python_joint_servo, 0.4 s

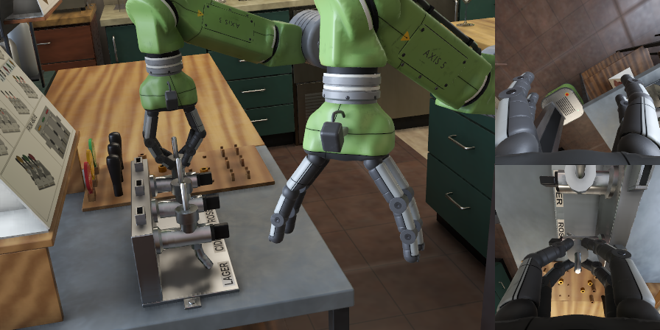R joints -15 33 8 73 116 152 129, 586 -57 128, 0 0 -100, 100 5 0, 10, tips 19 -13 146, 18 14 147, -18 12 146, -18 -12 146. L joints 21 -25 64 86 107 155 -123, 422 360 168, 11 16 -98, 84 -54 0, 126, tips 18 74 147, 18 -74 147, -18 -74 147, -18 74 147. Torso joints 806. Base. Camera 607 924 501, -13 -92 -38, -98 17 -7
right.servo_j([-0.270, 0.583, 0.136, 1.276, 2.030, 2.655, 2.247])
right.gripper.move(0.010)
right.move_thumb(0.019, -0.013, 0.146)
right.move_index(0.018, 0.014, 0.147)
right.move_middle(-0.018, 0.012, 0.146)
right.move_ring(-0.018, -0.012, 0.146)
left.servo_j([0.369, -0.431, 1.115, 1.495, 1.868, 2.699, -2.153])
left.gripper.move(0.126)
left.move_thumb(0.018, 0.074, 0.147)
left.move_index(0.018, -0.074, 0.147)
left.move_middle(-0.018, -0.074, 0.147)
left.move_ring(-0.018, 0.074, 0.147)
torso.move(0.806)
base.move(0.000, 0.000, 0.000)

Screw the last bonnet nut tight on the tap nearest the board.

right.servo_j([-0.269, 0.615, 0.072, 1.314, 2.012, 2.678, 2.780])
right.gripper.move(0.025)
right.move_thumb(0.019, -0.021, 0.146)
right.move_index(0.018, 0.021, 0.146)
right.move_middle(-0.018, 0.021, 0.146)
right.move_ring(-0.018, -0.021, 0.146)
